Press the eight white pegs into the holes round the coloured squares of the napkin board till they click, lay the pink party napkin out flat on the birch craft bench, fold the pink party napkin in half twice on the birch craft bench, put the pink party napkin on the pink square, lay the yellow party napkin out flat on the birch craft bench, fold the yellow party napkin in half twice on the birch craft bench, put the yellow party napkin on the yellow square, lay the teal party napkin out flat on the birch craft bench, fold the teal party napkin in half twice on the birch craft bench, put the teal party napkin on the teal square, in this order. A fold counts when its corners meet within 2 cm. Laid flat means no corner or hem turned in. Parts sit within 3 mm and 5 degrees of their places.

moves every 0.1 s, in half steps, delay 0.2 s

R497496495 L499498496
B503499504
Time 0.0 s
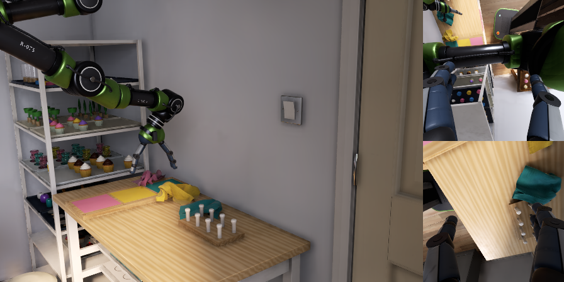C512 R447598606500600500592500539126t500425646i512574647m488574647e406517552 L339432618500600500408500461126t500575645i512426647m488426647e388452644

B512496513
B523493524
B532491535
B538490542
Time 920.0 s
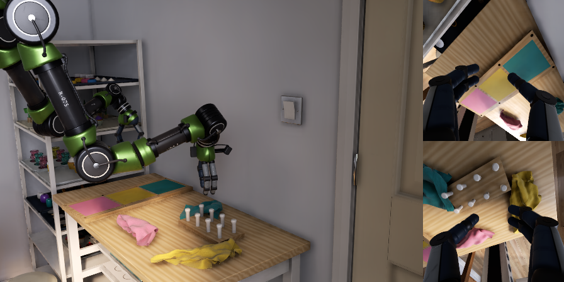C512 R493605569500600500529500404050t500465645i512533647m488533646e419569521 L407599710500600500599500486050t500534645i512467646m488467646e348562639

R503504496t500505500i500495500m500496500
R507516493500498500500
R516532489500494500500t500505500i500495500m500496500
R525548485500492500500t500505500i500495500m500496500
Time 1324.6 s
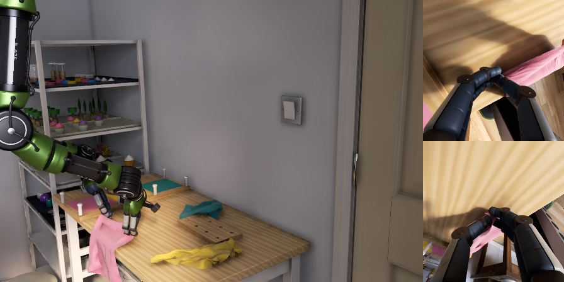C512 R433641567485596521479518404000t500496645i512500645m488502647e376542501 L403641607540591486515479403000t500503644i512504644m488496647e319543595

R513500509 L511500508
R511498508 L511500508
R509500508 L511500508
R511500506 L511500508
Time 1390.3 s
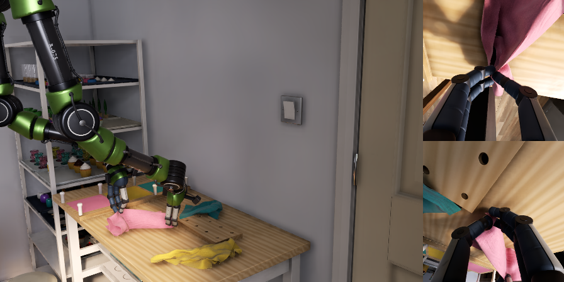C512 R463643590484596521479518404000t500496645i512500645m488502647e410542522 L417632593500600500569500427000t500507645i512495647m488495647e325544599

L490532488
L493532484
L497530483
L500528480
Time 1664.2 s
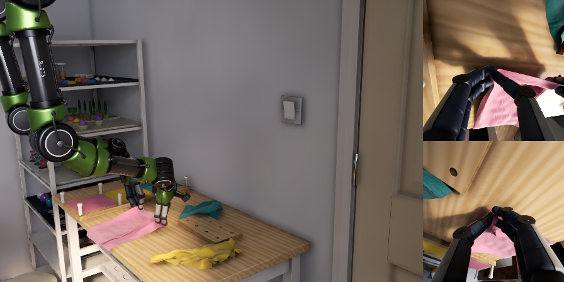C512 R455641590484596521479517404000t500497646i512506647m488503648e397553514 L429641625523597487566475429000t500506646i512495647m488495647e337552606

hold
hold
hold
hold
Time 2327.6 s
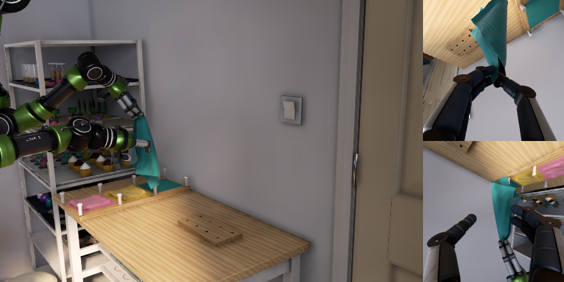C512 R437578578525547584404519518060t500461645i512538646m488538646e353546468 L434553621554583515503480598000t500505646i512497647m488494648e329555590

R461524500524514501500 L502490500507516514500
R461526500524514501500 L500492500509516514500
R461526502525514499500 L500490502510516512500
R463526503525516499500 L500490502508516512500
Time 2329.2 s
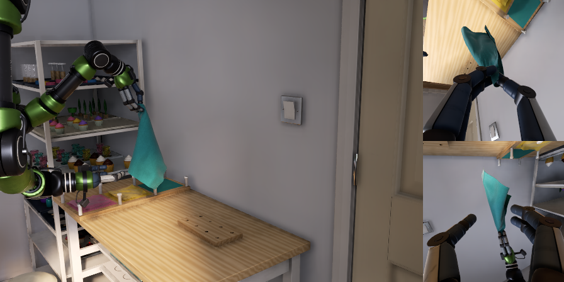C512 R416595580552506585415500552060t500461645i512538646m488538646e385550467 L435547622535592516540470587000t500505646i512497646m488494648e339552591

L498498500
hold
hold
hold
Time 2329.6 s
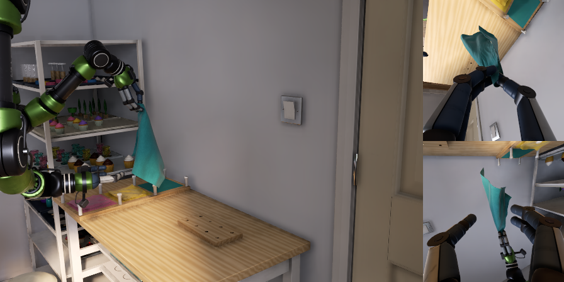C512 R416595580552505585415499552060t500461645i512538646m488538646e386550467 L435547622535592516541470586000t500505646i512497646m488494648e339552591

R498498500
hold
hold
hold
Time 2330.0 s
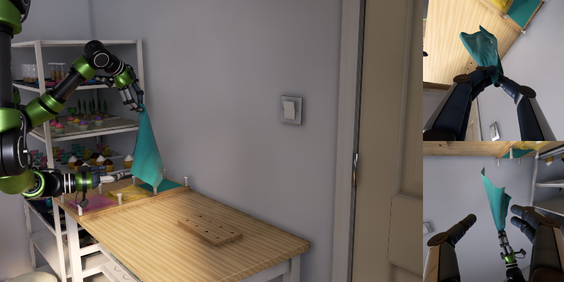C512 R416595580552505585414499552060t500461645i512538646m488538646e386550467 L435547622535592516541470586000t500505646i512497646m488494648e339552591

hold
R496500501 L496500501
hold
hold
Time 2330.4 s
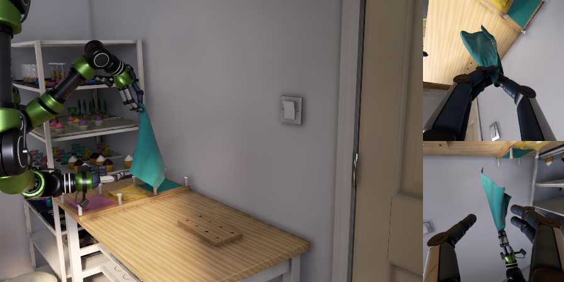C512 R416595580552505585414499552060t500461645i512538646m488538646e386550467 L435547622535592516541470586000t500505646i512497646m488494648e339552591

hold
hold
hold
hold
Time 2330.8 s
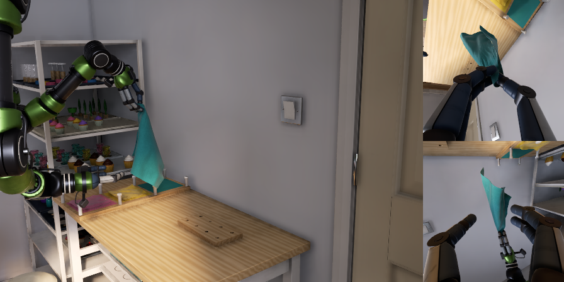C512 R416595580552505585414499552060t500461645i512538646m488538646e386550467 L435547622535592516541470586000t500505646i512497646m488494648e339552591

hold
hold
hold
hold
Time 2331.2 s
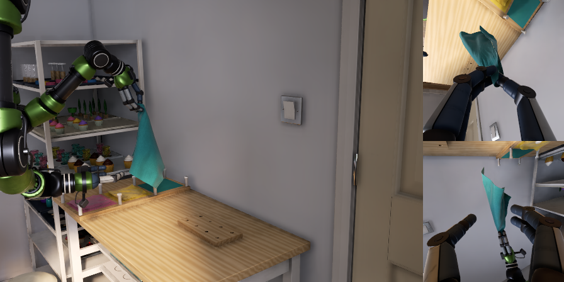C512 R416595580552505585414499552060t500461645i512538646m488538646e386550467 L435547622535592516541470586000t500505646i512497646m488494648e339552591

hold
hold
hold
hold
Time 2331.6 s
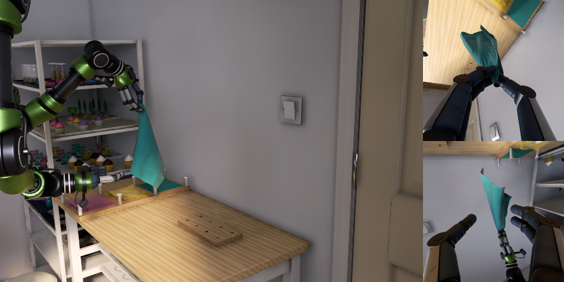C512 R416595580552505585414499552060t500461645i512538646m488538646e386550467 L435547622535592516541470586000t500505646i512497646m488494648e339552591

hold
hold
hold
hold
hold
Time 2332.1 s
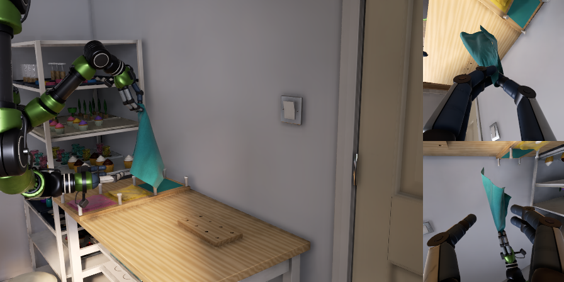C512 R416595580552505585414499552060t500461645i512538646m488538646e386550467 L435547622535592516541470586000t500505646i512497646m488494648e339552591

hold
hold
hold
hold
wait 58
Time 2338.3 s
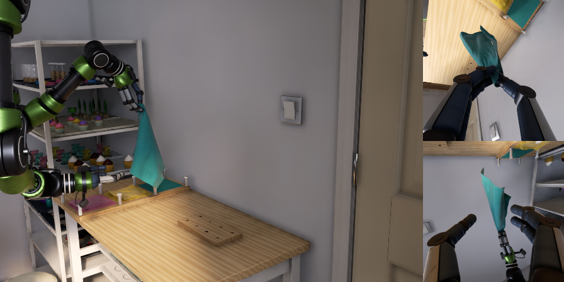C512 R416595580552505585414499552060t500461645i512538646m488538646e386550467 L435547622535592516541470586000t500505646i512497646m488494648e339552591

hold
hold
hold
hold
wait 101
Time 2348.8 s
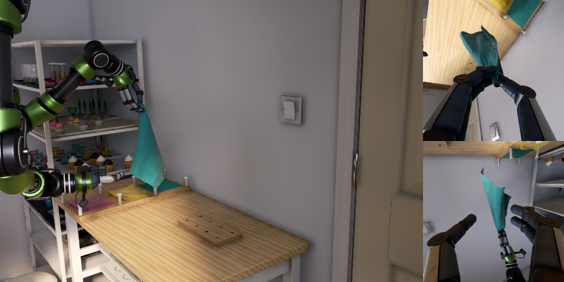C512 R416595580552505585414499552060t500461645i512538646m488538646e386550467 L435547622535592516541470586000t500505646i512497647m488494648e339552591

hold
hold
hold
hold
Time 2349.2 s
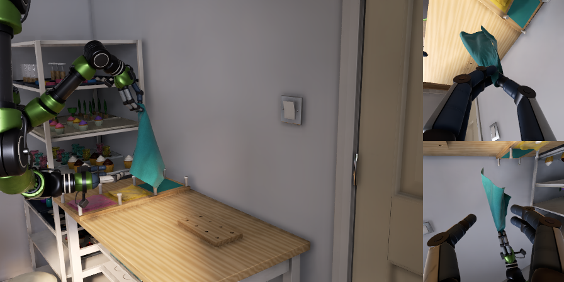C512 R416595580552505585414499552060t500461645i512538646m488538646e386550467 L435547622535592516541470586000t500505646i512497647m488494648e339552591

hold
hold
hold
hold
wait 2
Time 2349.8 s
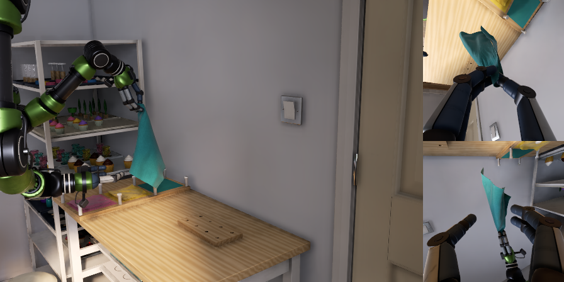C512 R416595580552505585414499552060t500461645i512538646m488538646e386550467 L435547622535592516541470586000t500505646i512497647m488494648e339552591

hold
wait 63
R499498504500502498500t500503500i500498500m500498500 L498498498500496500500
R500496510t500511500i500489500m500489500 L501498494500492500500
R501494516500504498500t500512500i500488500m500488500 L504498491500490500500
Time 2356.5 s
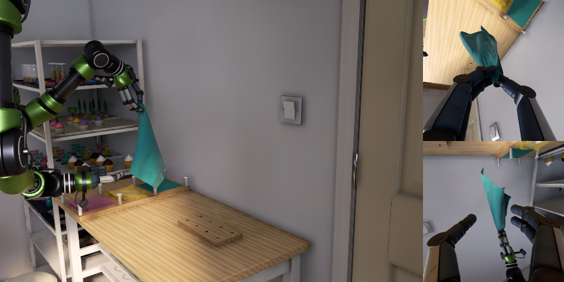C512 R416595580552505585414499552060t500461645i512538646m488538646e386550467 L435547622535592516541470586000t500505646i512497647m488494648e339552591

R500492518500506500500t500512500i500488500m500488500 L507500487500488500500
R500492520500508500500t500511500i500489500m500488500 L507500487500486500500
R500494522500508498500t500504499i500497499m500497499 L507498487500484498500
R502494523502508498500t500502500i500498500m500498500 L507496487500484498500
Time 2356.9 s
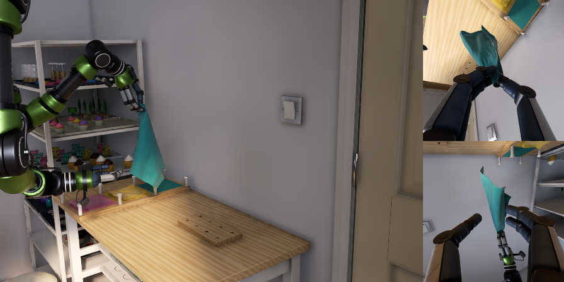C512 R416594582554505584416500554038t500472646i512527647m488527647e385551470 L435547621534592518536470588000t500505646i512497647m488494648e341552591

R502494523502508498500t500502500i500498500m500498500 L507498487500484500500
R502494523t500508498i500494499m500494499 L505498487500482500500
R502494523500506498500t500501500i500499500m500499500 L507498487500484500500
R502494521500508498500t500505499i500496499m500496499 L507498487500484500500
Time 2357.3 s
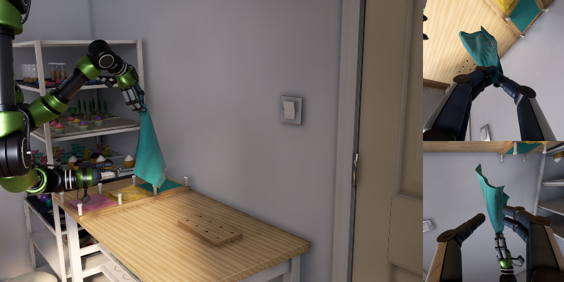C512 R417593586557504582418500557028t500477645i512523646m488523646e384552475 L437547619532592521528470591000t500505646i512497647m488494648e343551590

R500492522500508498500t500498501i500500501m500500501 L507498487500484500500
R499492524500508498500t500503500i500498500m500498500 L505500487500484500500
R499494524t500507498i500494499m500494499 L507500487500484500500
R499494524502506498500t500499500i500500501m500500501 L506500489500484500500
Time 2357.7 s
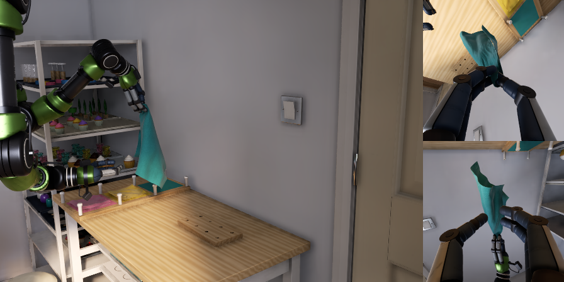C512 R418592589561503579421500561020t500482645i512519646m488519646e383554479 L438547617530592524519470593000t500505646i512497647m488494648e347550588

R499494524502506498500t500496501i500501501m500501501 L506500489500484500500
R499492524502508498500i500503501m500503501 L506498489500484500500
R502492523500508500500t500497501 L506498489500484500500
R502492523500508500500 L506498489500484500500
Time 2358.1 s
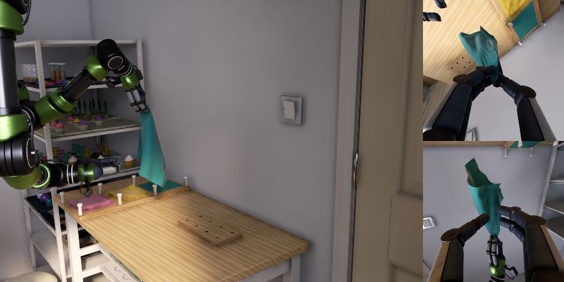C512 R418591594564501577423500564018t500483644i512517647m488517647e382555485 L440547615528592526510470595000t500505646i512497647m488495648e350548587

R502492521500506498500 L507500487500482500500
R500492522502506498500 L507498487500484500500
R500494520502506498500 L505500487500484500500
R500494518502506498500 L504500491500486500500
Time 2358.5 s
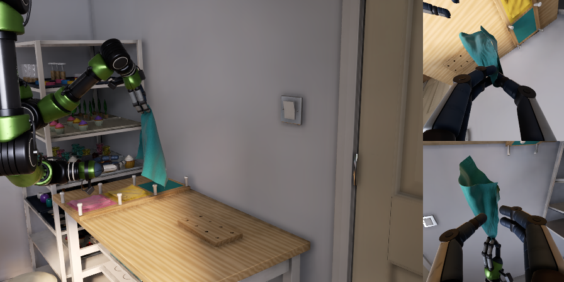C512 R419590597567501574426500567022t500480645i512519647m488519647e381555490 L441547614525592529501470595000t500505646i512497647m488495648e354547586

R501496515500506500500 L502498492500488500500
hold
hold
hold
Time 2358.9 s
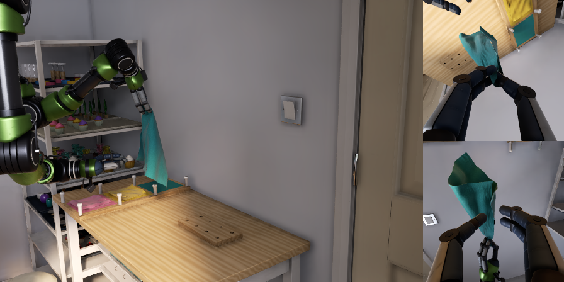C512 R419590600569500572428500569022t500480645i512519647m488519647e380556494 L442548612523592531493470595000t500505646i512497647m488495648e357545585

hold
hold
hold
hold
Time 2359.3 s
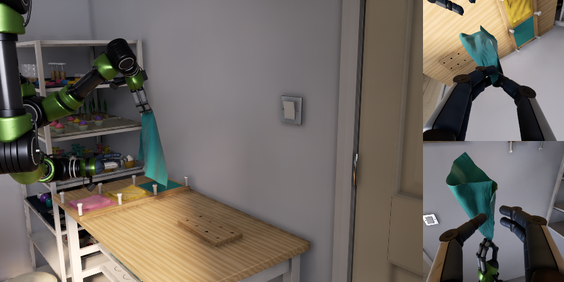C512 R419589601570500571429500570022t500480645i512519647m488519647e380556495 L442547612522592531492470595000t500505646i512497647m488495648e357545584

hold
hold
hold
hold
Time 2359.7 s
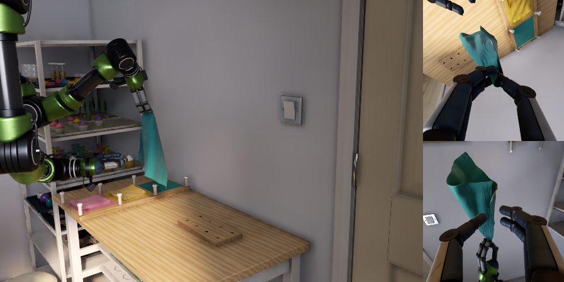C512 R419590601570500571429500570022t500480645i512519647m488519647e380556495 L442547612522592531492470595000t500505646i512497647m488495648e357545584

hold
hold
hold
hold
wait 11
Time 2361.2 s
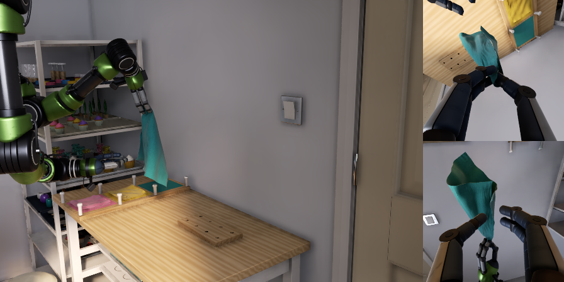C512 R419590601570500571429500570022t500480645i512519647m488519647e380556495 L442547612522592531492470595000t500505646i512497647m488495648e357545584

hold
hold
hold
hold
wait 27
